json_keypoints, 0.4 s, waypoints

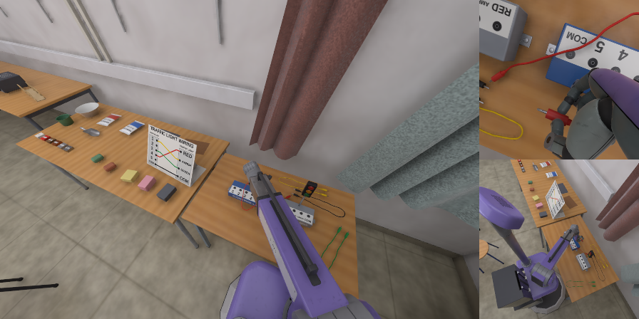R 595 255 107, 78 -39 -50, -52 5 -85, 0, tips 18 36 104, 19 58 104, 7 33 72, -8 28 67, -17 31 59. Base. Head 23 49. Camera 28 203 926, 61 26 -75, 39 -92 0
{"arm": {"points": [501.9, 301.2, 166.5, 600.2, 254.1, 115.3, 589.7, 255.0, 98.3], "thumb": [18.4, 35.9, 104.1], "index": [19.2, 58.1, 103.8], "middle": [6.8, 33.0, 72.4], "ring": [-7.6, 28.4, 66.7], "little": [-16.5, 30.5, 59.0]}, "base": [0.0, 0.0, 0.000], "head": [0.401, 0.849]}

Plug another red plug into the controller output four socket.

{"arm": {"points": [478.6, 342.3, 160.1, 570.0, 271.3, 127.0, 565.8, 277.6, 108.2], "thumb": [18.1, 38.2, 102.6], "index": [19.9, 53.5, 101.5], "middle": [6.8, 33.1, 72.4], "ring": [-7.8, 28.5, 64.9], "little": [-15.9, 30.7, 59.8]}, "head": [0.399, 0.849]}
